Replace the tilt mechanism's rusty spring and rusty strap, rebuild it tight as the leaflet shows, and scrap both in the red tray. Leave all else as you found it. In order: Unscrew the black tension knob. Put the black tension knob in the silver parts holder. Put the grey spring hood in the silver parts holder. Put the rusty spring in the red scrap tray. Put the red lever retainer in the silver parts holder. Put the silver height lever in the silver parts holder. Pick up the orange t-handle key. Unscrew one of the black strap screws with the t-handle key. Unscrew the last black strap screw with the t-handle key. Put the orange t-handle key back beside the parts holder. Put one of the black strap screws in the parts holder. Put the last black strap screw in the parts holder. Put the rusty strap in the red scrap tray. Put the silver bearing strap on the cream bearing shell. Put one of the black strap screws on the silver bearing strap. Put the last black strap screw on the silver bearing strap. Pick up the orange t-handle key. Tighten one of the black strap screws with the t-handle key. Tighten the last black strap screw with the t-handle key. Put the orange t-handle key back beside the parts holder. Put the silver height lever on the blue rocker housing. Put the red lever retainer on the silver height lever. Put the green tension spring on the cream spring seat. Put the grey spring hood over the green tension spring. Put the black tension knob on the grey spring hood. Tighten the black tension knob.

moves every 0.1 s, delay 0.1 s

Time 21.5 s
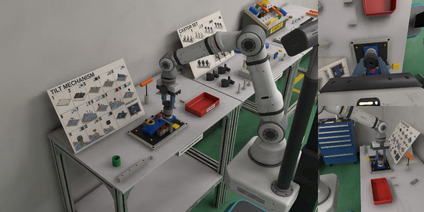C535 R510746604500600500587500450038e587646571

R500500501500441501500
R500500501501441501500
R500500501501441501500
R500500501501441501500
R500500501501445501500
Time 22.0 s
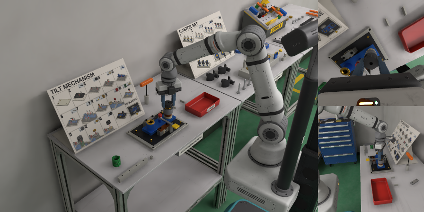C535 R510746604500600500584500554038e587646571

R500500501500465501500
hold
hold
hold
R500500500500500501514
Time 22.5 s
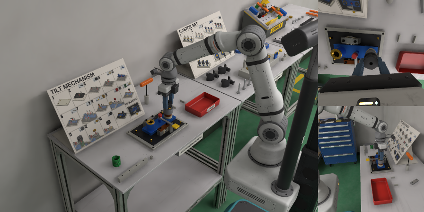C535 R510746604500600500555500584038e587646571

hold
hold
hold
R500500500500513500500
R500500500500537500500
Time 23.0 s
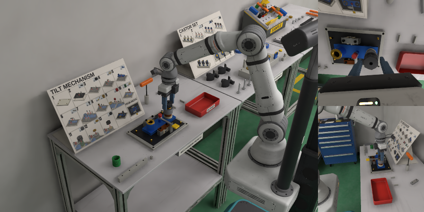C535 R510746604499600500561501580052e587646571

R500500500500553500500
R500500500500558500500
R500500500500559500500
R500500500500559500500
R500500500499559500500
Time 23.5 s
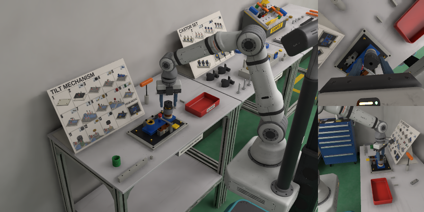C535 R510746604499600500599501488052e587646571

R500499500499559500500
R500499500500559500500
R500500500500558500500
R500500500499558500500
R500500500499559500500
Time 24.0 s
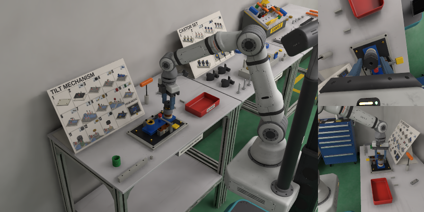C535 R510746604499600500536500407052e587646571

R500500500500559500500
R500500500500559500500
R500500500499559500500
R500500500499559500500
R500499500500559500500
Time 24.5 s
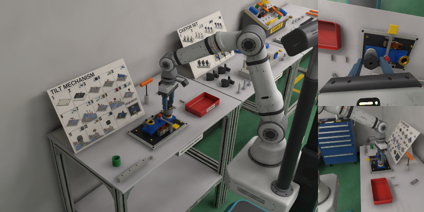C535 R510746604500600500433499426052e587646571

R500499500500559500500
R500500500500559500500
R500500500499559500500
R500500500499558500500
R501500500500558500500
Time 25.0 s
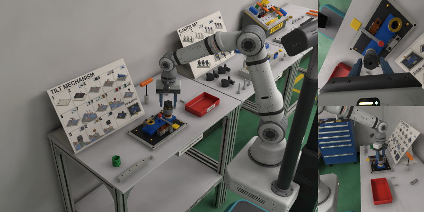C535 R510746604500600500403500525052e587646571

R501500500500559500500
R500499500500559500500
R500499500500546500477
R500500500500523500500
hold
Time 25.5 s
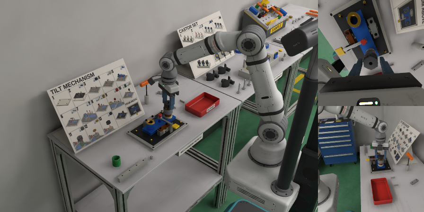C535 R510746604500600500455500589047e587646571

R500500500
hold
hold
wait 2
R500500500500476500500
R500500500500451501500
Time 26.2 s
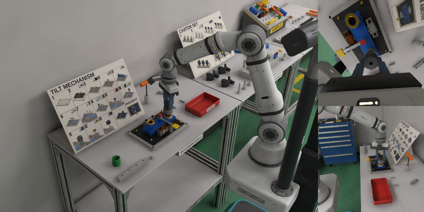C535 R510746604500600500444500583038e587646571

R500500500501442501500
R500500500501441500500
R500500500501441500500
R500500500501441500500
R500500500501441501500
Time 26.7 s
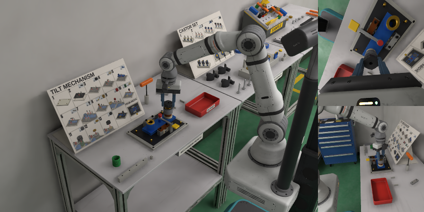C535 R510746604500600500401500489038e587646571

R500500500501441501500
R500500500501441501500
R500500500501441501500
R501500500501441501500
R501500500500441501500
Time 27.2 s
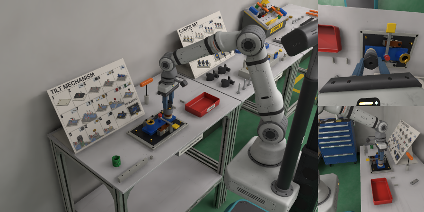C535 R510746604500600500464500407038e587646571

R501500500500441500500
R501500500500441500500
R501500500500441500500
R501500500501441500500
R501500501501441500500
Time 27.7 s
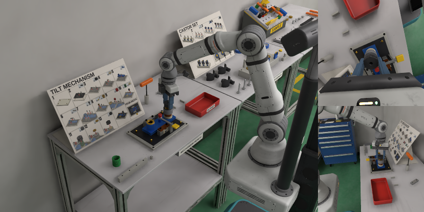C535 R510746604500600500566500425038e587646571

R501500501500441500500
R501500501501441500500
R500500501501441501500
R500500501501442500500
R500500501501442501500
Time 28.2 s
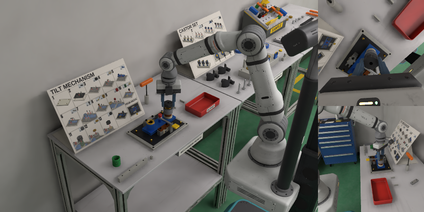C535 R510746604500600500597500524038e587646571

R500500501500441501500
R500500501501444501500
R500500501501465501500
R500500501500487501500
hold
